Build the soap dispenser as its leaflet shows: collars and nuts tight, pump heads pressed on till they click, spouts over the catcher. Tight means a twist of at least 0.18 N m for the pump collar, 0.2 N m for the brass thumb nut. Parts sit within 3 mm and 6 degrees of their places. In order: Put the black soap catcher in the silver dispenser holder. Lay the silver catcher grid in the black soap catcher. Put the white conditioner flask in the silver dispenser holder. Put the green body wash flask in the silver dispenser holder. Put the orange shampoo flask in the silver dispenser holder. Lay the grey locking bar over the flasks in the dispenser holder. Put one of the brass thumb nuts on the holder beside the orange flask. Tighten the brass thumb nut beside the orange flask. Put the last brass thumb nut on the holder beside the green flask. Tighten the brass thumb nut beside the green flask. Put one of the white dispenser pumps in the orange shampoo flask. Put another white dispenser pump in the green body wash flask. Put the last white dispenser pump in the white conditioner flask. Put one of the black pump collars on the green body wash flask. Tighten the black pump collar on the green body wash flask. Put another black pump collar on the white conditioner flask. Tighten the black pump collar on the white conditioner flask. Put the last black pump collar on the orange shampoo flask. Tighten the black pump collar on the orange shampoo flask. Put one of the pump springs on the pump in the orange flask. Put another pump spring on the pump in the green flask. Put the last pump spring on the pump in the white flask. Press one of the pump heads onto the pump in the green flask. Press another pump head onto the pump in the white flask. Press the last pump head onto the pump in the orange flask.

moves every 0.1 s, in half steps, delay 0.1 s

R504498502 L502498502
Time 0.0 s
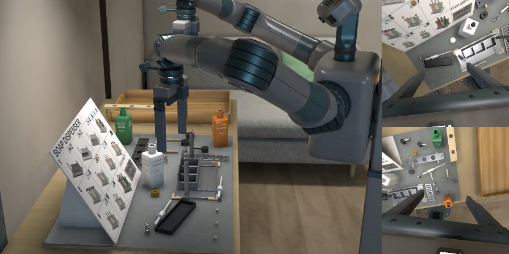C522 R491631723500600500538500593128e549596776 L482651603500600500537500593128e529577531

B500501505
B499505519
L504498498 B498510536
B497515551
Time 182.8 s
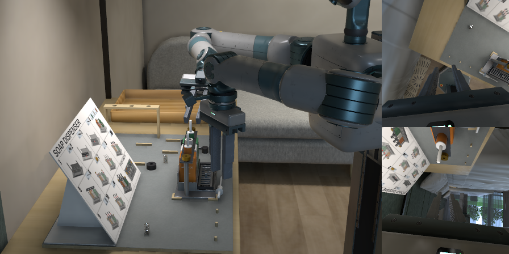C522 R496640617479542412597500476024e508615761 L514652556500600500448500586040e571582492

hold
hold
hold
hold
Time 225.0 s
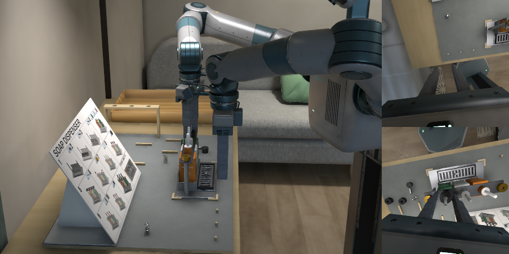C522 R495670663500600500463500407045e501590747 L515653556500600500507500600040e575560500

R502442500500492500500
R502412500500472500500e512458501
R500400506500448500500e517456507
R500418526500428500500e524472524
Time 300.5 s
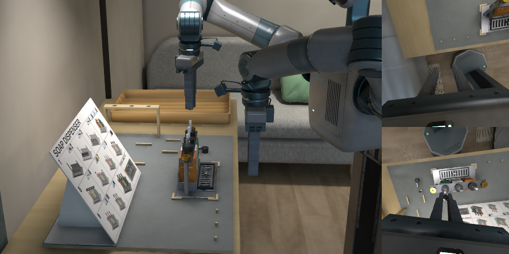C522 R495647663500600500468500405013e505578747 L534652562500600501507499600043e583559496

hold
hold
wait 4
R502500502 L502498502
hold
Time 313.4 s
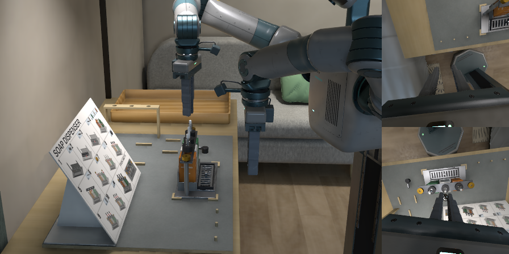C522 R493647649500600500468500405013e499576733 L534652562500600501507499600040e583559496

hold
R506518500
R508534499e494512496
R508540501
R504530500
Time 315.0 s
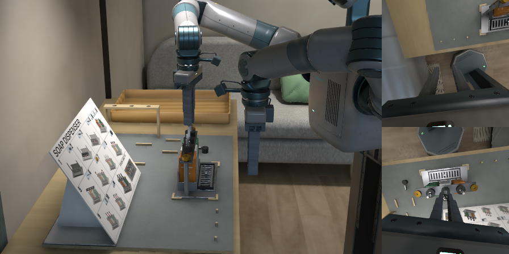C522 R494655649500600500468500405013e498579733 L534652562500600501507499600040e583559496

R502508500
R502510500
R502510502
hold
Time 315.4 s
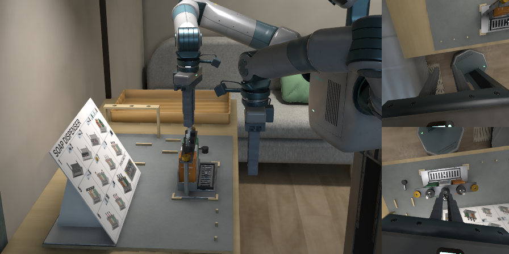C522 R494656649500600500468500405013e497580733 L534652562500600501507499600040e583559496

hold
hold
hold
R502518500
R502536500
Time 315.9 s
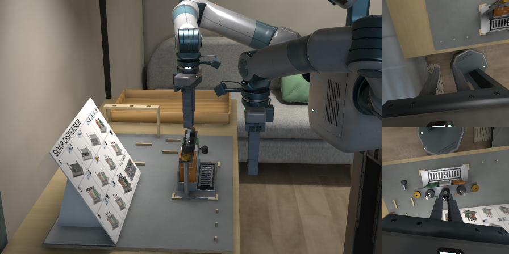C522 R494657649500600500468500405013e497581733 L534652562500600501507499600040e583559496

R502544500
R502540500
R504528500
R504516502
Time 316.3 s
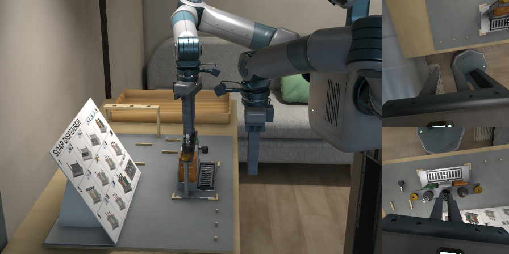C522 R493664649500600500468500405013e496584733 L534653562500600501507499600040e583559496

hold
R502502502
R502500500
hold
hold
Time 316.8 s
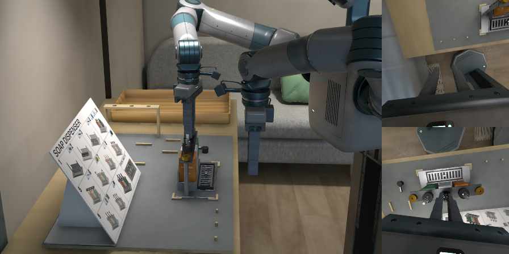C522 R494665649500600500468500405013e495585733 L534652562500600501507499600040e583559496

R502498500500500500514
R502498500500500500512
hold
hold
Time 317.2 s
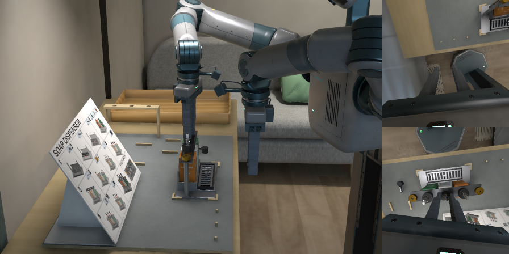C522 R494665649500600500468500405025e495585732 L534652562500600501507499600040e583559496

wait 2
R502488502
R502468502
R500446502
R498430504e514462505
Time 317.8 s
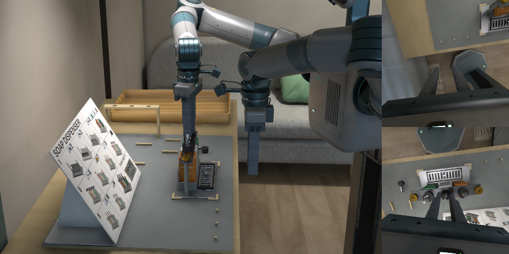C522 R494663649500600500468500405025e496584733 L534653562500600501507499600040e583559496

R485438513500490500504
R462462531500474500500
R437492551500458500500
R416518566500444500500
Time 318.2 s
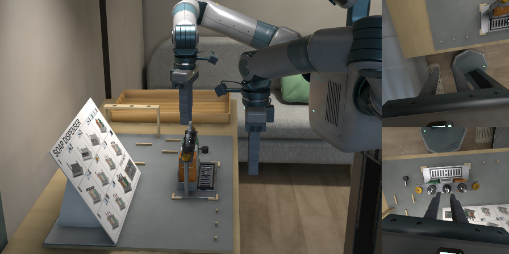C522 R489654652500600500479500402029e499581737 L534652562500600501507499600040e583559496

R405534577500438500500
R401540579500434500500
R399542579500432502506e511542541
R399542577500432502500
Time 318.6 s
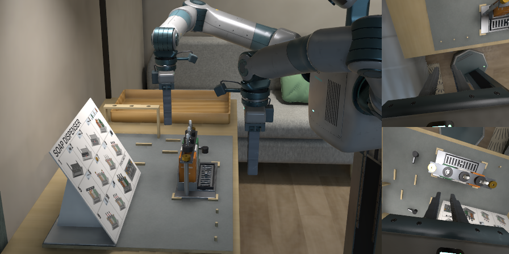C522 R475659663501600500510500401029e500587743 L534652562500600501507499600040e583559496

R399542577500432502500
R397542577500432502500
R399544579500432502500
R397544579500432502500
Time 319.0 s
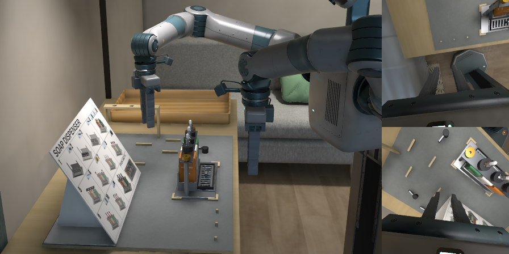C522 R458666675501600500547499412035e501594748 L534652562500600501507499600040e583559496

R399544579500432502505
R399542579500432502500
R401542575500434502500
R403542573500436504500
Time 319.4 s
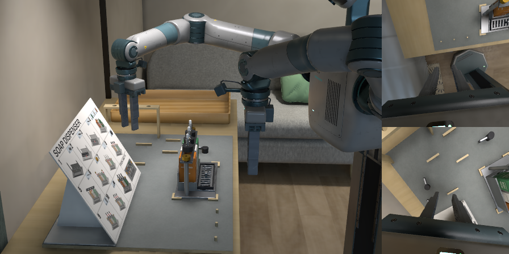C522 R439675690501600500579499439040e500601749 L534652562500600501507499600040e583559496

R418544562500444504500
R439544546500458504500e482524475
R464544527500474502503e486522479
R483546511e489522483
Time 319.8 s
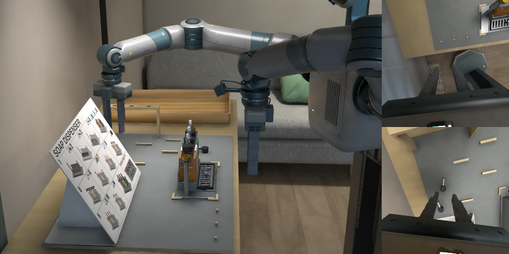C522 R428682698501600499592499461040e498605746 L534652562500600501507499600040e583559496

R494540502500496502496e491516487
Re495510492
R502510500
R502500500
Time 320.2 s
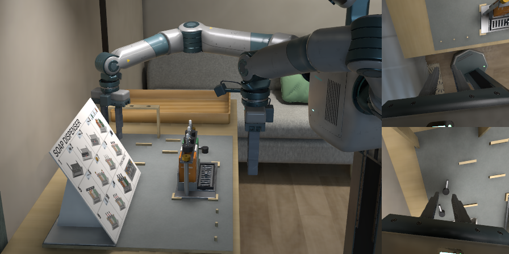C522 R426688699501600499593499464039e497607745 L534653562500600501507499600040e582559496

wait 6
R504496498
hold
hold
hold
R504512498
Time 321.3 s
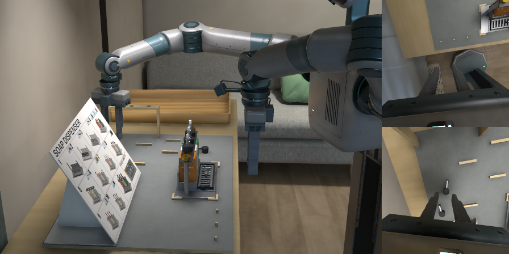C522 R426688699500600500593500464039e497607745 L534652562500600501507499600040e583559496

R506530498502498500500
R506556498
R504572498
R502572500
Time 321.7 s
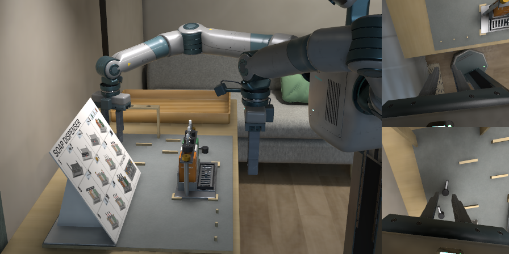C522 R426694699501600500593500464039e497611744 L534652562500600501507499600040e583559496

R504558500
R504534500
hold
R502504498
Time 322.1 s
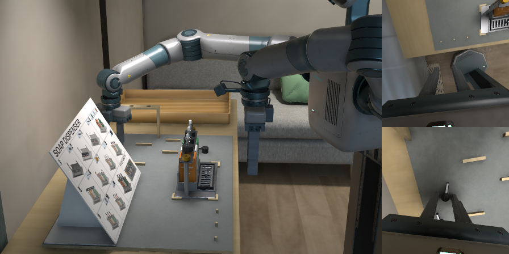C522 R427703699501600500593500464039e496615743 L534652562500600501507499600040e583559496

hold
R502498500500500502461
hold
hold
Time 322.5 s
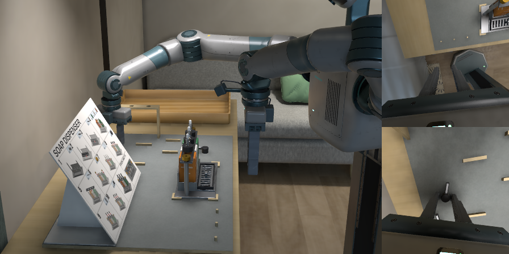C522 R427703699500600500593500464033e496615743 L534652562500600501507499600040e583559496

hold
hold
hold
R508478495500504500500
R517456491500508500500
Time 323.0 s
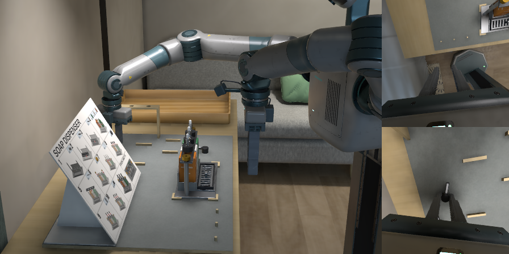C522 R427703699500600500593500464024e497615744 L534652562500600501507499600040e583559496

R541430479500520500500
R566416465500532500500
R587410456500544498500
R599410449500550498500
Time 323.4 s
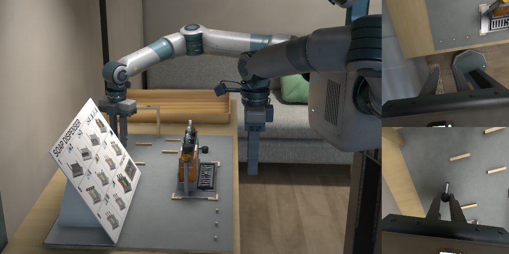C522 R433693695499600500588501453024e499610747 L534652562500600501507499600040e583559496

R604412447500554498500e520454525
R606414446500554498500e517452519
R606414444498554498500
R606414444500554498500
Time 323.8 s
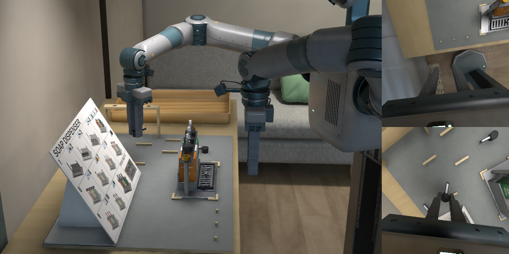C522 R449679687499600501571501429024e502602753 L534653562500600501507499600040e583559496

R606414444500556498500
R604416447500556496500
R604416445500556496500
R606414444500554498500
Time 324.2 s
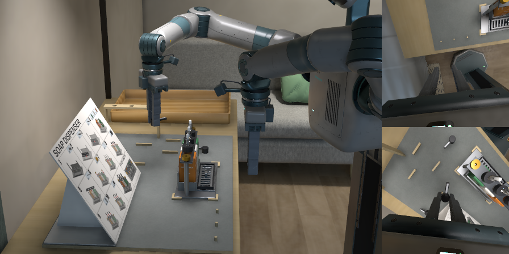C522 R466665678499600500546501411024e505595754 L534652562500600501507499600040e583559496

R606414444500554498500e501442480
R606414444500554498500
R602418447500552498500
R597426451500550498500
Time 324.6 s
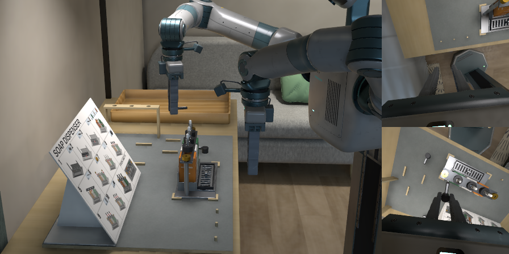C522 R485650668499600500513500401024e505584751 L534652562500600501507499600040e582559496

R579452460500540498500
R556478472500528498500
R533496484
hold
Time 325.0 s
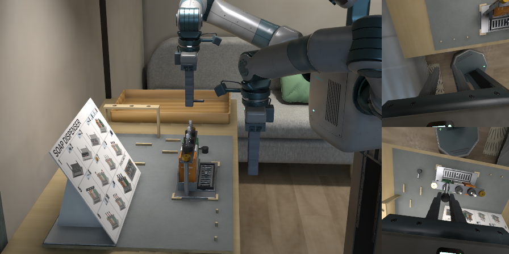C522 R495644663499600501496501400024e505579748 L534652562500600501507499600040e582559496

R506500498498502498500
R504498500
hold
hold
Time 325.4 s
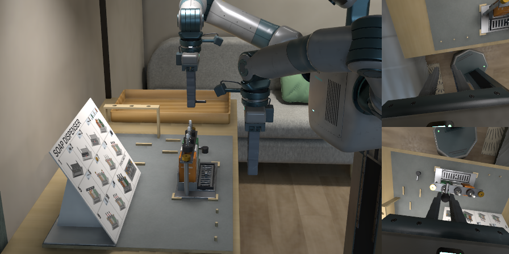C522 R496645663500600500494500400024e505579747 L534652562500600501507499600040e582559496

R498528500
R492554503
R492560503e490524497
R496544502e494516500
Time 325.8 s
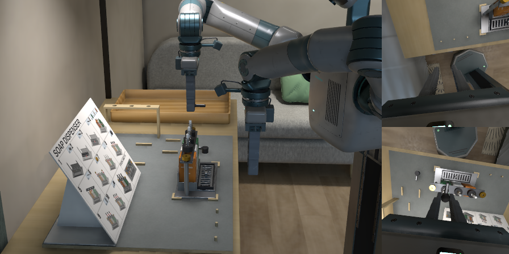C522 R495650663501600500494500400024e504581747 L534652562500600501507499600040e582559496

R500524502e496508498
R502514502
R502510502 L504498500
R502508500
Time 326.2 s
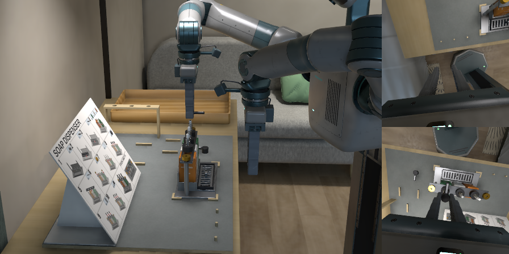C522 R494654663500600500494500400024e504583748 L534652562500600501507499600040e582558496

hold
hold
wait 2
R502500502
R500502502
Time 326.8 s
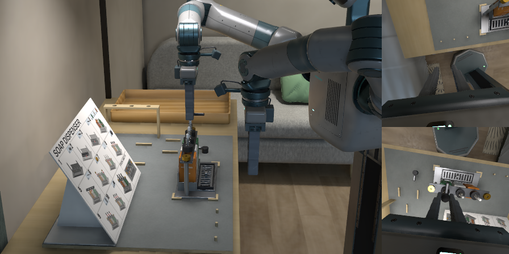C522 R494655663500600500494500400024e503583748 L534652562500600501507499600040e582558496

R500504502
R500508502
R502508500
R502510500
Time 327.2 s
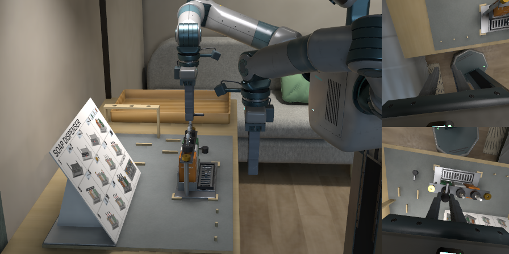C522 R494656663500600500494500400024e503584748 L534652562500600501507499600040e582558496

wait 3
R502504500
R502506500
hold
hold
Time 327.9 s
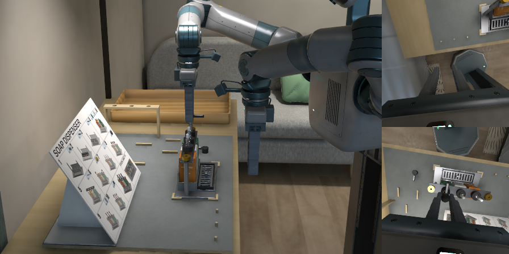C522 R494657663500600500494500400024e503585748 L534652562500600501507499600040e582559496

R502498500
R502490500
R502484500
R502484500
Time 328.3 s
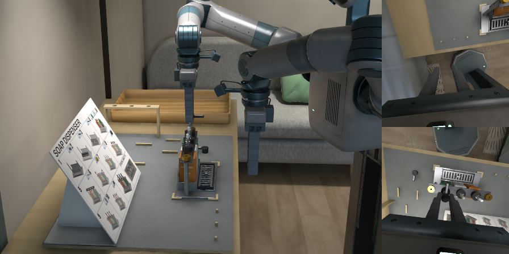C522 R494657663501600500494500400024e503585748 L534653562500600501507499600040e582559496

hold
hold
hold
hold
hold
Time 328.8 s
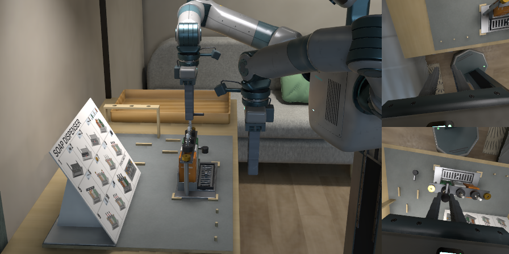C522 R494656663500600500494500400024e503584748 L534652562500600501507499600040e582558496

hold
R504498502
hold
R502500502
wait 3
R502500500
R502504500
R502506500
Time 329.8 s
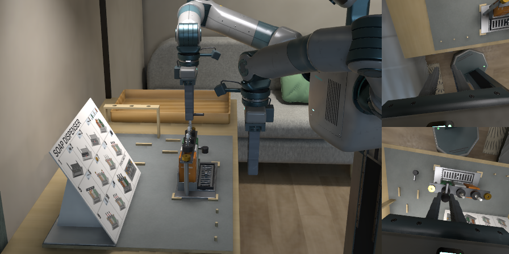C522 R494656663500600500494500400024e503584748 L534652562500600501507499600040e582558496

R502510500
R502510500
hold
hold
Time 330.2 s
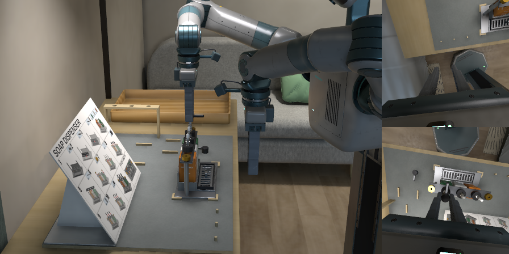C522 R494657663501600500494500400024e503585748 L534652562500600501507499600040e582558496

hold
R502506500
R504512500
R504518500
R502520500
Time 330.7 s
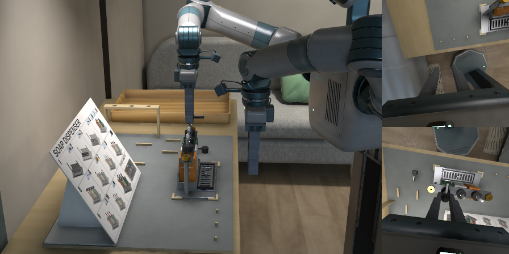C522 R494658663500600500494500400024e503585748 L534652562500600501507499600040e582558496

R502518502
hold
R500504502
R500500500
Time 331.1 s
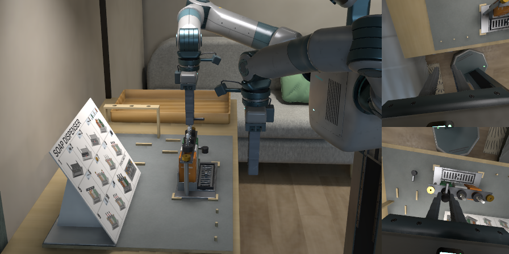C522 R494660663500600500494500400024e503586748 L534652562500600501507499600040e582559496

R500496500
R502492500
hold
hold
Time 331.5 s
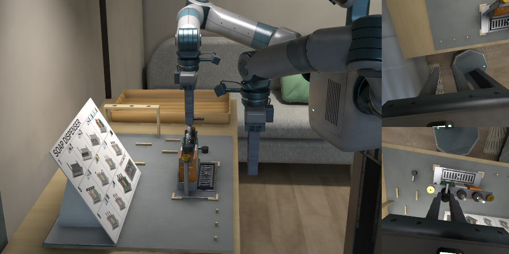C522 R494660663501600500494500400024e503586748 L534653562500600501507499600040e582559496

hold
R502494500500500502514
R502494500500500500512
hold
hold
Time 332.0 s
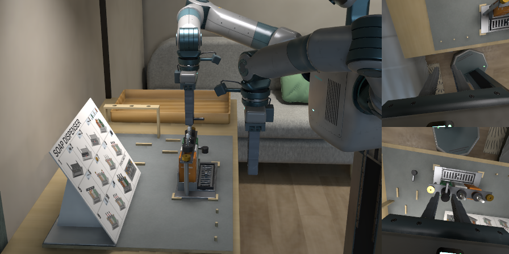C522 R494659663500600500494500400036e503586748 L534652562500600501507499600040e583558496

hold
hold
R502488502
R504470502
R502450502
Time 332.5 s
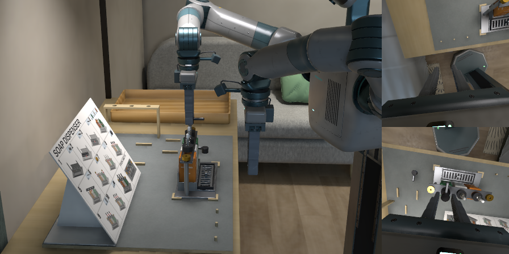C522 R494658663501600500494500400036e503585748 L534652562500600501507499600040e582558496

R502442502500502502500e510468497
R507452514
R515474535500504500500
R525502564502504500505
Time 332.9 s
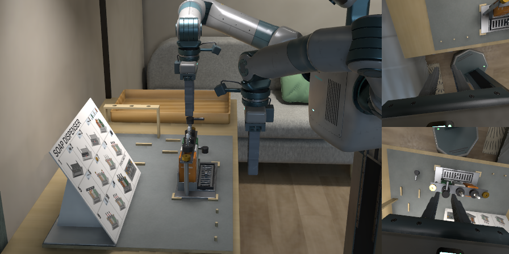C522 R494651664500600500493500400036e505582749 L534652562500600501507499600040e582559496

R533524592500506500500
R538540610500506500497
R540550617500506500500
R540556617
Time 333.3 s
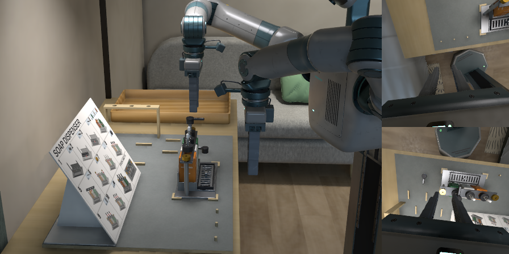C522 R498653676500600500490500400038e512586761 L534652562500600501507499600040e583559496

R540562613502504500500
R538572606502506500500
R533584594502506500500
R525598572502506500500
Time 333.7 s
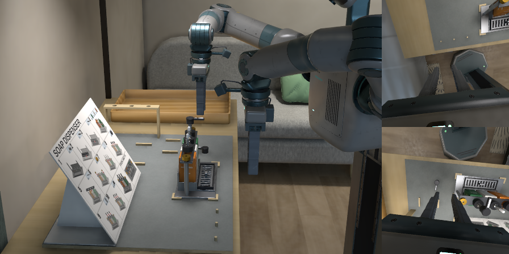C522 R504663695500600500488500401038e526598778 L534652562500600501507499600040e583559496

R517608545502506500500e538542529
R509604519
R506586504
R504558498
